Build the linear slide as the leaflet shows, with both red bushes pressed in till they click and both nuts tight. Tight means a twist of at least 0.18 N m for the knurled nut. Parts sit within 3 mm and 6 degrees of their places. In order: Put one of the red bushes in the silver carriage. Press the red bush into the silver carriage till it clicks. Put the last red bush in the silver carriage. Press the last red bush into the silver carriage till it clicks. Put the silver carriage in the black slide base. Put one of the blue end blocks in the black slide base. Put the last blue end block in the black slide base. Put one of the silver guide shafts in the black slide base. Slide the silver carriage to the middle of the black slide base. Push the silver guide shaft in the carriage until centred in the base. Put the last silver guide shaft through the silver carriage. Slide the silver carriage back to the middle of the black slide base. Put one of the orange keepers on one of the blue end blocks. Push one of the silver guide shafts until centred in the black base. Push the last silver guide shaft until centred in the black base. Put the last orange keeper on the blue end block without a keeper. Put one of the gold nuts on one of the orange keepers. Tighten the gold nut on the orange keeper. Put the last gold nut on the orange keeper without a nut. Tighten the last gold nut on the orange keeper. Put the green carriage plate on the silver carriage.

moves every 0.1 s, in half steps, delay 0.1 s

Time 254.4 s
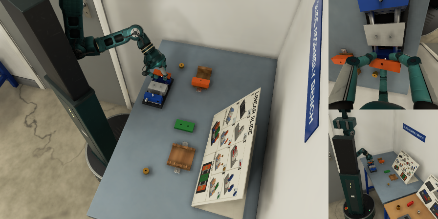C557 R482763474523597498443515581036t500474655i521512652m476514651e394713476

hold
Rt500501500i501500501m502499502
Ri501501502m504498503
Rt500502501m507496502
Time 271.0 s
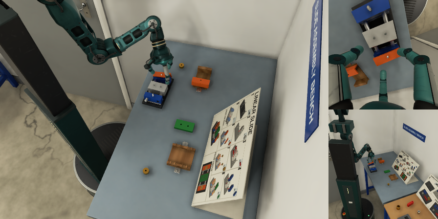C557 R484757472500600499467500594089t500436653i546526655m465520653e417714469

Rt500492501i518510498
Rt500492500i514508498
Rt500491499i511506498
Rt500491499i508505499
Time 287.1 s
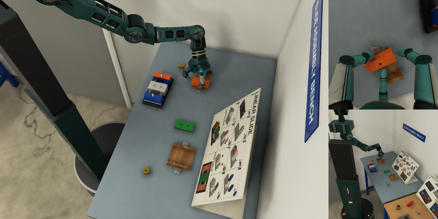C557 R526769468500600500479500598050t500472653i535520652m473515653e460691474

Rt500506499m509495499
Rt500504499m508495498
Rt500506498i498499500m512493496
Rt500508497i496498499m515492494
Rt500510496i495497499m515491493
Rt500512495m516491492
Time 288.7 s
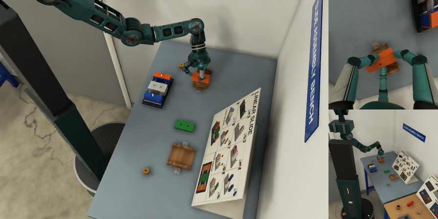C557 R523758468500600500472500596039t500479653i532519653m479512654e451699473

R426446498498470501500
R415448494
R409450489
R405454485
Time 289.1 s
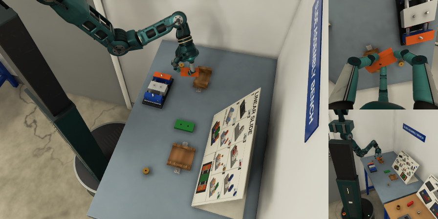C557 R508746467501600499457501590039t500479653i532519653m479512654e436708470

R402462482501502502500
R398470477501504502500
R397478473500506503500
R399490466498508501500
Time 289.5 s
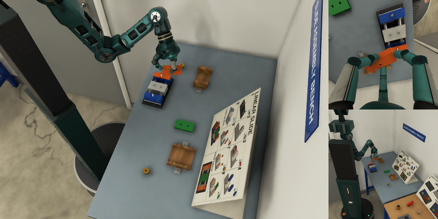C557 R487739463501600500459500591039t500479653i532519653m479512654e421714467

R402506460498510501500
R414530453500512503500
R433552450500514503500
R468570457500522500500
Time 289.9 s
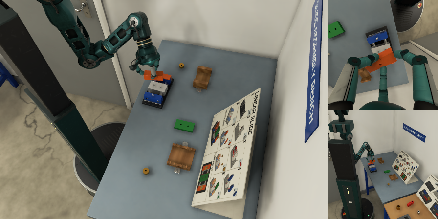C557 R470740455501600500464500593039t500479653i532519653m479512654e407716464

R498576467500526500500
R517566477498522501500
R524546485498516501500
R518524493499510498500
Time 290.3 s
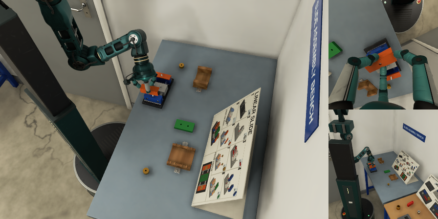C557 R468756448500600500481500598038t500479653i532519653m479512654e402716463

hold
hold
hold
hold
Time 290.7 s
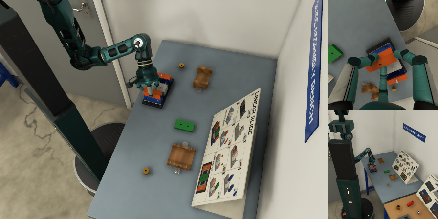C557 R469758447500600500484500599038t500479653i532519653m479512654e402716463

hold
hold
R500500500
R499502498
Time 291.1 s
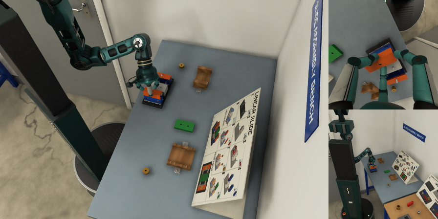C557 R469758447500600500484500599038t500479653i532519653m479512654e402716463

R497508497500498503500
R497512497
R500514500
R501510502
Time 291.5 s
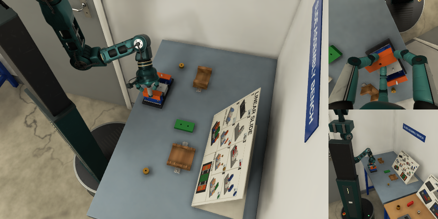C557 R469760447499600500483500598038t500479653i532519653m479512654e402716463

hold
hold
R500500500
hold
hold
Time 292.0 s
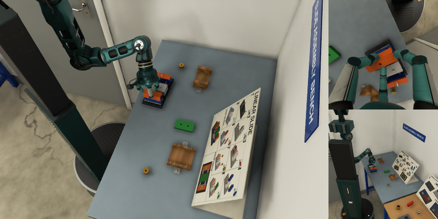C557 R469761447499600500483500598038t500479653i532519653m479512654e402716463

R499500498502500499500
R499502498
R499502498502500499500
R499502498
hold
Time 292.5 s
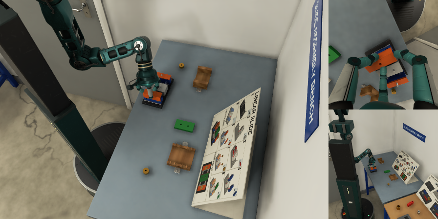C557 R469761447500600501483499598038t500479653i532519653m479512654e401716463

R500502500
R500502503
hold
R498500501
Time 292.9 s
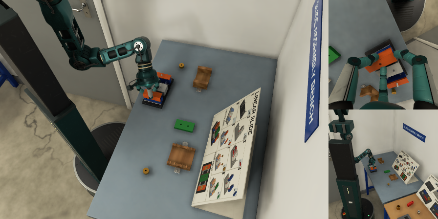C557 R469762447500600501483499598038t500479653i532519653m479512654e401716463

hold
R500502500
hold
R500502500
hold
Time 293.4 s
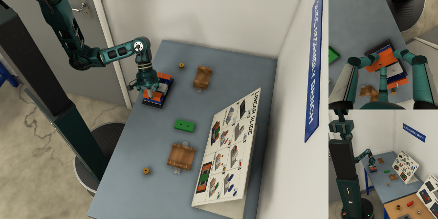C557 R469762447500600501483499598038t500479653i532518653m479512654e401716463

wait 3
R500508500
R500516500501498502500
R500518500
R500514500
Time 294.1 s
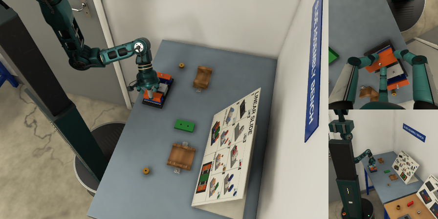C557 R469764447499600501482499598038t500479653i532518653m479512654e401716463

R500508500
hold
hold
hold
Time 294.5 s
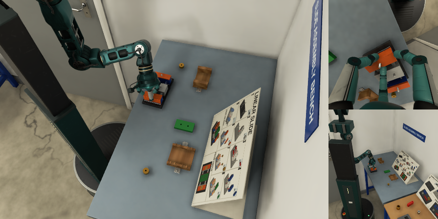C557 R469766447499600501482499598038t500479653i532518653m479512654e401716463

R500500500498500501500
hold
hold
Rt500488500i504502500m496503500
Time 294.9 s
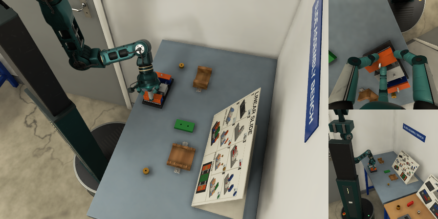C557 R469766447499600501482499598038t500479653i532518653m479512654e401716463

Rt500488498i507504500m493504500
Rt500490497i510506500m490506500
Rt500490499i504502500m493504501
Rt500497501i499500500m499500500
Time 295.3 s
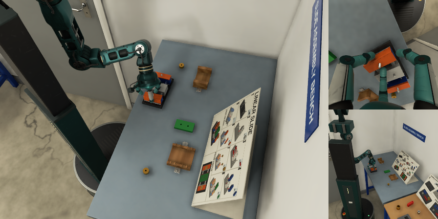C557 R469766447499600501482499598059t500467651i540523653m470517654e401716463

Rt500501502m503498499
Rt500504501
hold
hold
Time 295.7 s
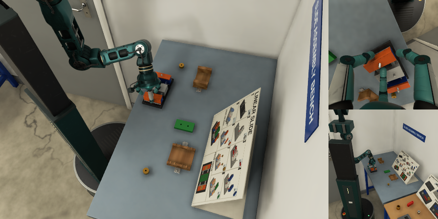C557 R469766447499600501482499598054t500468653i537521653m473516653e401716463

hold
R500478500500498500500t500498500i492495500m498501500
R505456506500496500500
R522448529499488498500
R542456554500480500500
